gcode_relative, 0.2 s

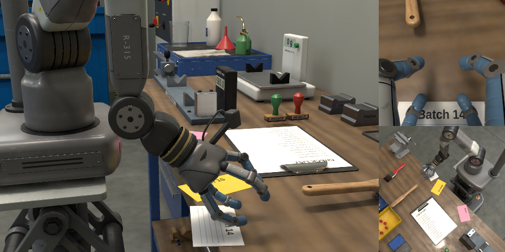R 314 -247 44, 76 -15 -63, -57 -61 -55, 59, tips 0 -36 123, 36 0 123, 0 36 123, -36 0 123. Camera 84 -834 357, 21 93 -29, 97 -22 -1

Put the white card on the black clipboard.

G91 G1 X-22.6 Y-6.4 Z1.6 A-0.9 B-3.8 C1.5 S39.0
M100 (thumb) 0.0 10.0 0.0
M100 (index) -5.4 0.0 0.3
M100 (middle) 0.0 -10.3 0.2
M100 (ring) 11.1 0.0 0.2
